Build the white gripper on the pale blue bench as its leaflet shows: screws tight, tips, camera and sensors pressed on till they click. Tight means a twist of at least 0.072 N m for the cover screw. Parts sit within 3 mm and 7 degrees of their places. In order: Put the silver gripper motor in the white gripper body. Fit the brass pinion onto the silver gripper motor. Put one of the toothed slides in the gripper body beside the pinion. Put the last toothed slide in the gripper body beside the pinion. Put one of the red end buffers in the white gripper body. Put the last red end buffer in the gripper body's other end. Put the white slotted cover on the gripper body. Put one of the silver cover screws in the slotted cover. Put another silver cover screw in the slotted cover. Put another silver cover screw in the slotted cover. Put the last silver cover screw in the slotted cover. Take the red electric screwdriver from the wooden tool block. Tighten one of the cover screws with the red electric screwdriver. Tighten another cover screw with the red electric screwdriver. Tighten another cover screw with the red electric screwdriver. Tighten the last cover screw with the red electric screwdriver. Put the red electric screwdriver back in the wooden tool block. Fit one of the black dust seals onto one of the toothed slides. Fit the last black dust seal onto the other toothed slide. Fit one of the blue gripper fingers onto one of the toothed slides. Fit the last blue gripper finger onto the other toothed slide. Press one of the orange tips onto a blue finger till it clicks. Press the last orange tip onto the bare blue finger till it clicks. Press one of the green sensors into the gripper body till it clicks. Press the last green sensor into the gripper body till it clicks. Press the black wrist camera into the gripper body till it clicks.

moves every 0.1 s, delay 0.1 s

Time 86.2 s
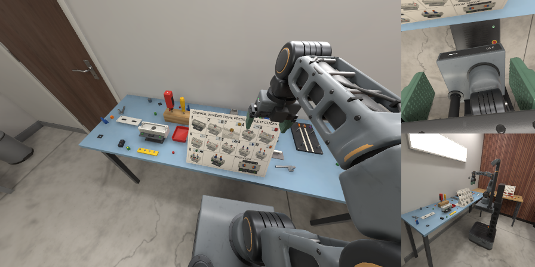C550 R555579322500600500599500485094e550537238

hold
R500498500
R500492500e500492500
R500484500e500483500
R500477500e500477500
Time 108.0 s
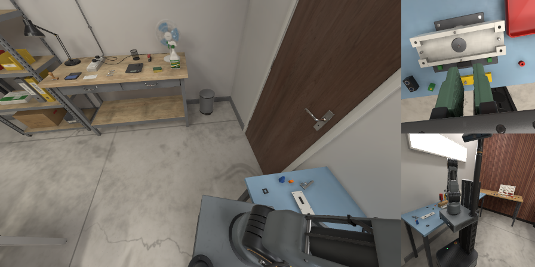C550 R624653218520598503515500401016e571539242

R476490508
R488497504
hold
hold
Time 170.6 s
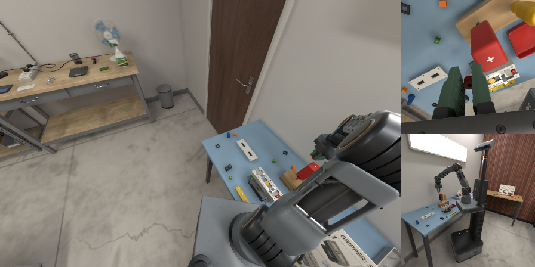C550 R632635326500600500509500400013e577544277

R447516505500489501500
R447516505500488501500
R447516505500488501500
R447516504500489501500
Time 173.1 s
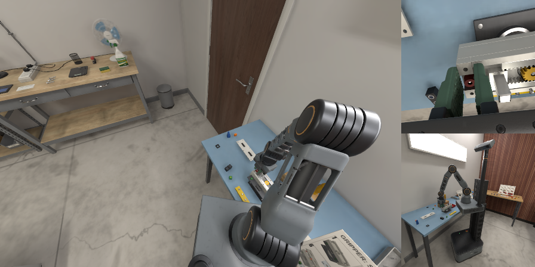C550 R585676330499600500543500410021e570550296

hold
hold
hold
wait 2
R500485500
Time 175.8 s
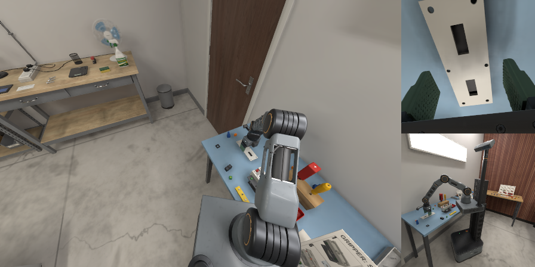C550 R583690376500600500591500541080e568577321

R499513499
R499515499
R500513499
R500507499
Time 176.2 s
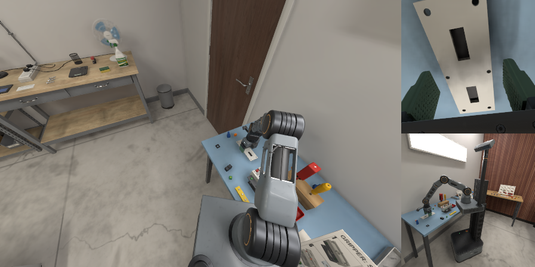C550 R583694375500600500591500540080e569580322

R500502500
hold
R500500500500500500460
R500500500500500500460
R500500500500500500460
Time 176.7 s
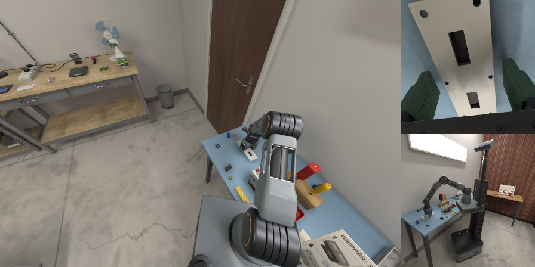C550 R583696375500600500591500540080e569581323

R500500500500500500460
R500500500500500500460
R500500500500500500460
R500500500500500500490
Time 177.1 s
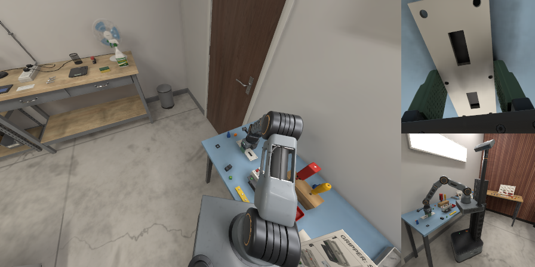C550 R583696375500600500591500540060e569581323

R500500500500500500490
R500500500500500500490
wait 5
R500485500
R500469499
R500454499
R501449496
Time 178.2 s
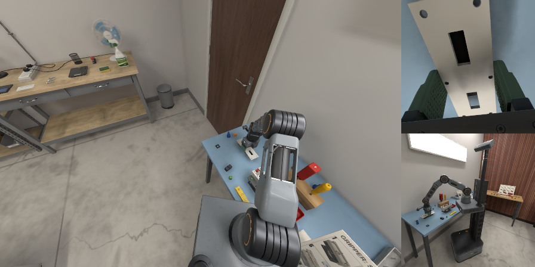C550 R583690375501600500591500540059e568577321

R502449488
R503454475
R505467461
R506481452500499500500
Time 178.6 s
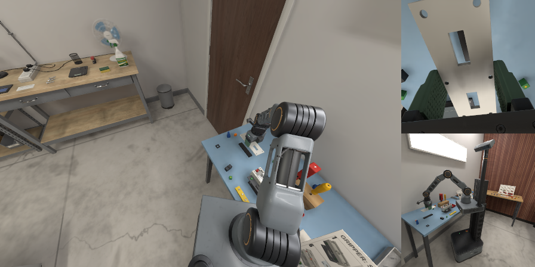C550 R583670370501600500591499540059e567562311

R506491446
R506495445
R506496444499499500500
R507496444
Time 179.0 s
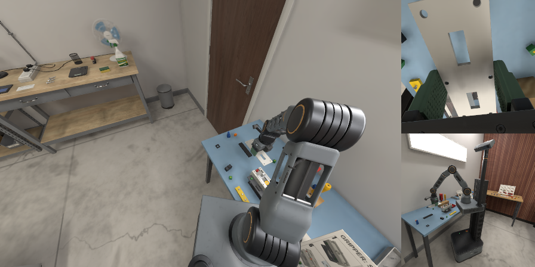C550 R586664349501600501591499541059e567550297

R507495444
R507496444500499500500
R507497446
R506500451
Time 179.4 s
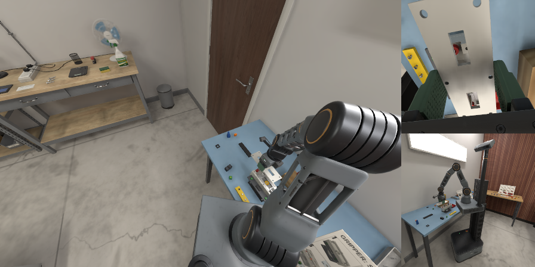C550 R589662326500600501591499542059e566543283

R504510468
R502519487
R501516498
hold
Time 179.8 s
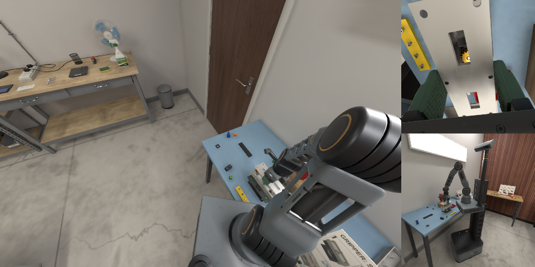C550 R591666312500600500590500543059e568542279

hold
hold
hold
hold
